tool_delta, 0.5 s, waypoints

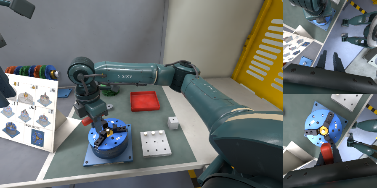R -157 350 309, -1 100 -2, 73 0 -69, 17. L -248 133 187, 0 100 0, 37 0 -93, 22. Base. Head -37 34. Camera 512, 0 57 82, 100 0 0

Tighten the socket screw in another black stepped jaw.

R500500495498500426483 L500500500 B500500500
